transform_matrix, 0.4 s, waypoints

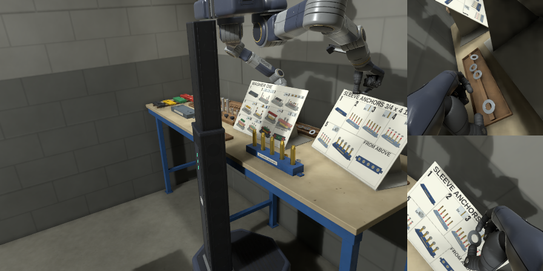R 412 -288 306, 0 0 -100, 97 26 0, 16, tips 17 25 107, 17 68 108, 7 45 64, -10 42 57, -22 41 52. L 441 299 67, 0 0 -100, -30 95 0, 27, tips 16 -17 106, 16 -76 108, 6 -44 75, -10 -40 66, -21 -39 59. Base. Camera -391 -1180 595, 20 91 -35, 97 -24 -8
right matrix: -0.260 0.966 -0.002 0.412 0.966 0.260 0.002 -0.288 0.002 -0.001 -1.000 0.306; gripper: 0.016; thumb: 0.017 0.025 0.107; index: 0.017 0.068 0.108; middle: 0.007 0.045 0.064; ring: -0.010 0.042 0.057; little: -0.022 0.041 0.052
left matrix: -0.953 -0.303 -0.003 0.441 -0.303 0.953 0.003 0.299 0.002 0.004 -1.000 0.067; gripper: 0.027; thumb: 0.016 -0.017 0.106; index: 0.016 -0.076 0.108; middle: 0.006 -0.044 0.075; ring: -0.010 -0.040 0.066; little: -0.021 -0.039 0.059
base: 0.000 0.000 0.000

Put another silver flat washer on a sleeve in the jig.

right matrix: -0.260 0.965 -0.002 0.412 0.965 0.260 0.002 -0.289 0.002 -0.001 -1.000 0.306; gripper: 0.001; thumb: 0.017 0.026 0.106; index: 0.018 0.062 0.105; ring: -0.010 0.041 0.058; little: -0.021 0.040 0.052
left matrix: -0.950 -0.311 -0.003 0.438 -0.311 0.950 -0.002 0.298 0.003 -0.001 -1.000 0.039; gripper: 0.021; thumb: 0.016 -0.023 0.105; index: 0.016 -0.070 0.106; middle: 0.007 -0.044 0.071; ring: -0.010 -0.040 0.064; little: -0.021 -0.040 0.058
base: 0.000 0.000 -0.001
